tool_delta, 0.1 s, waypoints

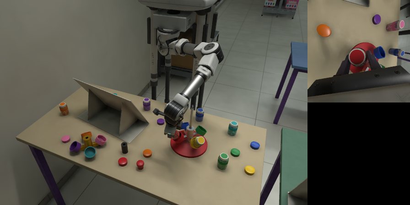R 75 795 839, 1 91 42, 30 -40 86, 47. Base. Camera 926, -1 59 81, 100 2 0

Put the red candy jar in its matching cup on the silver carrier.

R495500507500500500490 B500500500
